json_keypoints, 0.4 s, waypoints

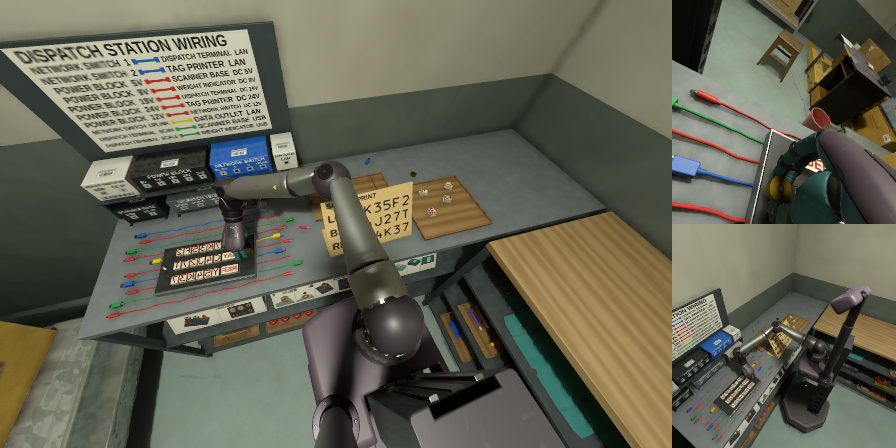R 471 315 42, 1 -1 -100, -94 33 -2, 21, tips 15 27 124, 24 63 125, 6 63 124, -10 43 56, -22 42 51. Base. Camera 12 132 772, 53 -18 -83, -32 -95 0
{"arm": {"points": [469.6, 316.5, 162.3, 490.9, 308.1, 42.7, 451.9, 321.8, 42.0], "thumb": [14.8, 27.0, 124.2], "index": [23.6, 63.5, 124.7], "middle": [6.0, 63.2, 124.5], "ring": [-10.0, 42.7, 56.0], "little": [-21.9, 42.0, 50.6]}, "base": [0.0, 0.0, 0.000]}

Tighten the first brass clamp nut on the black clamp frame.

{"arm": {"points": [470.8, 315.2, 163.0, 480.9, 306.3, 43.0, 461.9, 324.5, 42.9], "thumb": [18.8, 51.0, 116.2], "index": [21.6, 55.5, 121.7], "middle": [5.8, 55.2, 121.6], "ring": [-10.1, 42.9, 56.0], "little": [-21.6, 42.0, 50.5]}, "base": [-0.2, 0.0, 0.000]}
